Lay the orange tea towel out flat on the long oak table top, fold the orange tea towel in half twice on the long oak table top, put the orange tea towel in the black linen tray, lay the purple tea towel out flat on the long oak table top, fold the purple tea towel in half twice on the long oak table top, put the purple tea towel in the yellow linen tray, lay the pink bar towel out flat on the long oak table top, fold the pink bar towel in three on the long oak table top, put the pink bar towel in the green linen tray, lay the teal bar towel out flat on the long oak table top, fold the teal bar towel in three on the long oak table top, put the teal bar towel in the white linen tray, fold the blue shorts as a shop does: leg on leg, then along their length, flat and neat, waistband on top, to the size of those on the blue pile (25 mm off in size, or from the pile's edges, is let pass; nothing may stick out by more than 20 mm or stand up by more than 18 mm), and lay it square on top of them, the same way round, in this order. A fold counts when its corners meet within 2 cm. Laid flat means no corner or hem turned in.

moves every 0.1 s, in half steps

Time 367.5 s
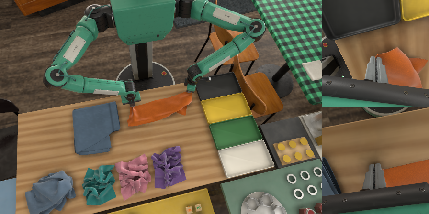C566 R467824392500600500597500523002e387723382 L558813413500600500480500402002e631716452

R500500502500500500508
hold
hold
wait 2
R498500502500500500492
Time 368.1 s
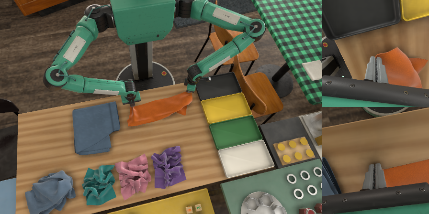C566 R467824392500600500597500523002e387723382 L558813413500600500480500402002e631716452

hold
hold
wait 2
R503474492504500500500 L501480492
R506446484508500501500 L504460484
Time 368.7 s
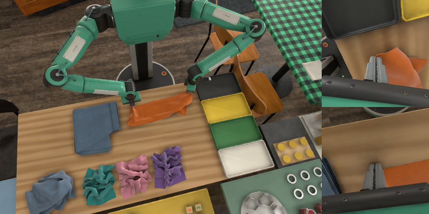C566 R467823392500600501597500523002e386722382 L558812412500600500480500402002e631716453

R506432482508500501500 L504450480
R504432484508500503500 L504450480
R504432482510500503500 L506450478
R504432482510500503500e500464504 L506450478
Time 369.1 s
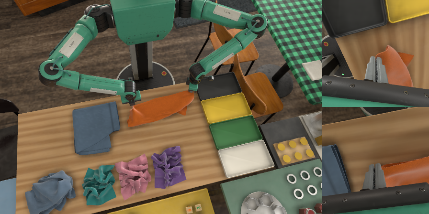C566 R468808387498600507597500523002e384714383 L560802407500600500480500402002e632711454

R506432480508500503500e502464504 L506450480
R508430481508500503500e504468504 L506448480e496472502
R509432475510500503500e506474503 L507444475e494470499
R507434467512500503500e508476499 L507442467e492474497
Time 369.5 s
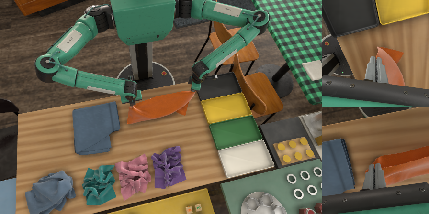C566 R470794382496599514597500523002e385707385 L561790402500600500480500402002e631705455

R508438463512500501500e512480497 L510444461e492478495
R510438461510500501500 L510444461e491478493
R510438463510500503500 L508444463e491480491
R508438465512500503500 L508444463e489480491
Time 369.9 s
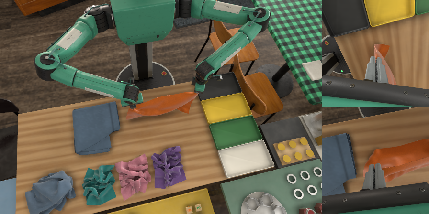C566 R471780374495597522597500523002e387702384 L563779394500600500480500402002e630701455

R510436463510500503500 L510444463e489478489
R508436461510500503500 L510442461e487480489
R510434461510500503500 L512442461
R512440461510500503500 L512446461
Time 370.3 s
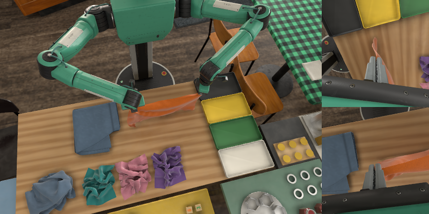C566 R474767365493595530597500523002e392699383 L566767385500600500480500402002e627696453

R515452453 L513456453
R513470445502500500500 L513472447
R514480437 L516480441
R512482435e552500487 L516480441
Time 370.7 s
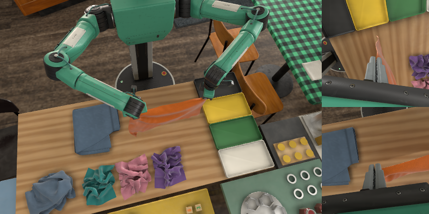C566 R477759353492594533597500523002e400698381 L569760373500600500480500402002e623694448

R514482437e553498489 L516480443
R514480443 L517480447498498500500
R507488467 L511488469
L503496490
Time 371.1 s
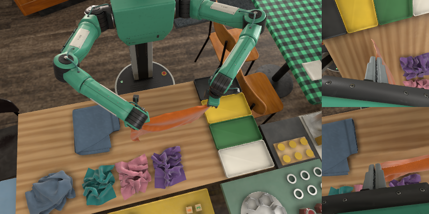C566 R480756341492594533597500523002e409698379 L572756363500600500480500402002e619694443

hold
L498496504
hold
hold
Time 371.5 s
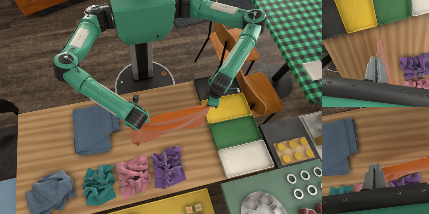C566 R479756342492594533597500523002e409697380 L572756363500600500480500402002e619694443

R500500500
R500500500
hold
hold
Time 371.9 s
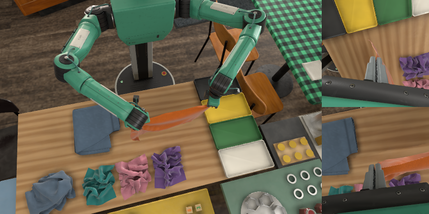C566 R480756341492594533597500523002e409698379 L572756362500600500480500402002e619694443

hold
hold
hold
hold
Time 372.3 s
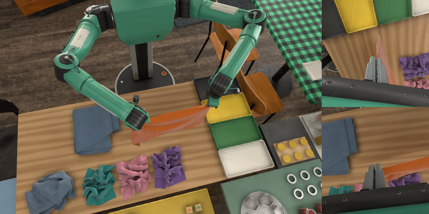C566 R480756341492594533597500523002e409698379 L572756362500600500480500402002e619694443

hold
hold
hold
hold
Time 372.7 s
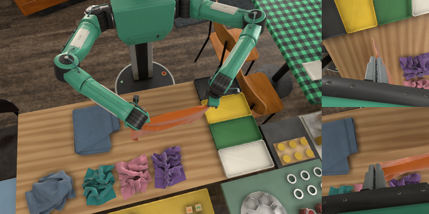C566 R480756341492594533597500523002e409698379 L572756362500600500480500402002e619694443

hold
hold
hold
hold
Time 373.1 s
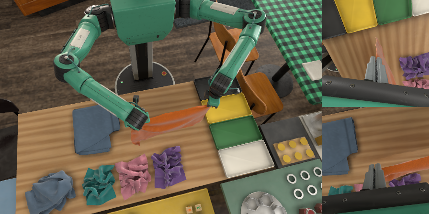C566 R480756341492594533597500523002e409698379 L572756362500600500480500402002e619694443

hold
hold
hold
hold
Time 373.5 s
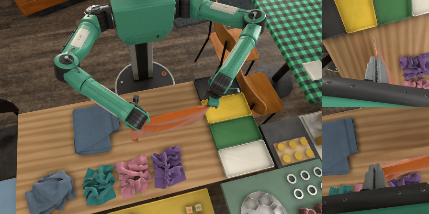C566 R480756341492594533597500523002e409698379 L572756362500600500480500402002e619694443

hold
hold
hold
hold
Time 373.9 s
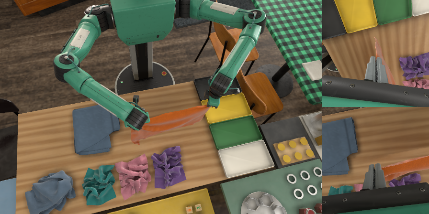C566 R480756341492594533597500523002e409698379 L572756362500600500480500402002e619694443

hold
hold
hold
hold
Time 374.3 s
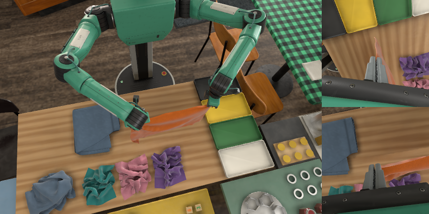C566 R480756341492594533597500523002e409698379 L572756362500600500480500402002e619694443

hold
hold
hold
hold
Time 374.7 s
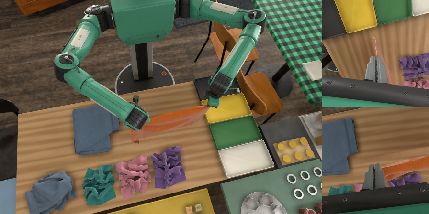C566 R480756341492594533597500523002e409698379 L572756362500600500480500402002e619694443

hold
hold
hold
R503514490 L503514488
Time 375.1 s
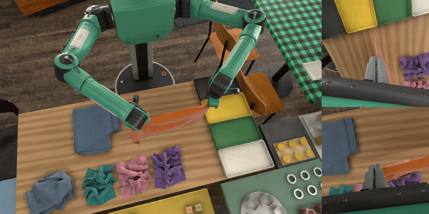C566 R480756341492594533597500523002e409698379 L572756362500600500480500402002e619694443

R504530480 L506530477
R505538472 L507538469
R502536478 L505534472
R497526506498500500500 L496526502498500500500e499508494
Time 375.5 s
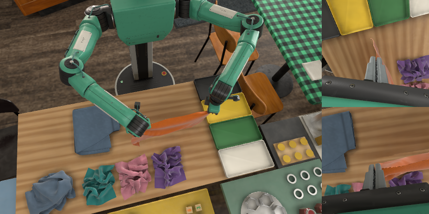C566 R481764336492594533597500523002e413702378 L573764356500600500480500402002e617698439

R490516535496500500500 L489516533494500501500e515500516
R487510549494500497500 L487510549
R489510551494500497500 L487510549496500502500
R490512545496500500500 L488514545496500502500
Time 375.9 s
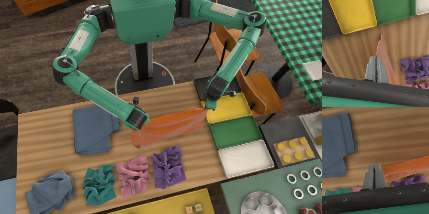C566 R479767344493595529597500523002e405702379 L571767364499600497480496402002e621698444

R490516543496500500500e475496506 L488518545496500500500
R490516541494500497500 L488516545494500501500
R490512543494500497500 L488512545494500501500
R488512545494500497500 L490512545494500501500
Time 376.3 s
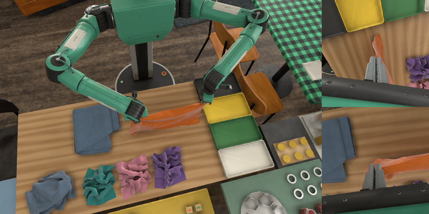C566 R477771353494596526597500523002e398701381 L569771374498600492480492402002e626699450

R486512543492500497500 L490512543492500501500
R486512543492500497500 L488514543492500501500
R490514543492500499500 L488516543494500501500
R490524543492500499500e481500506 L488524543492500503500
